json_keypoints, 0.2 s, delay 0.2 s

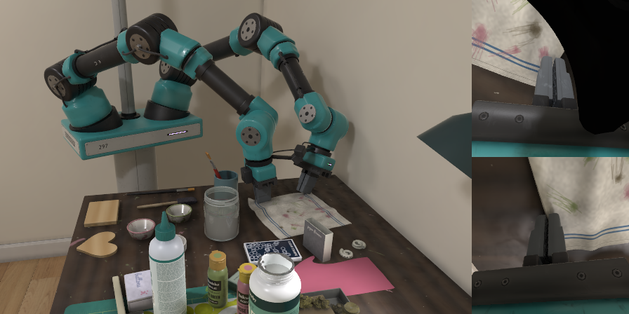R 747 80 778, 4 14 -99, 97 -25 0, 2. L 776 203 781, 3 -42 -91, -100 -5 -1, 2. Camera 1478 -510 1258, -77 53 -37, 56 83 1
{"right": {"points": [742.1, 63.5, 896.4, 736.0, 82.7, 777.6, 757.4, 77.1, 777.6]}, "left": {"points": [773.0, 253.6, 889.8, 765.3, 202.2, 781.1, 787.1, 203.3, 781.2]}}

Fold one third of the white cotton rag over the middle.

{"right": {"points": [704.5, 74.6, 915.5, 698.0, 93.4, 796.7, 717.3, 88.3, 796.5]}, "left": {"points": [735.1, 267.7, 908.8, 727.7, 215.5, 800.5, 747.7, 216.6, 800.5]}}
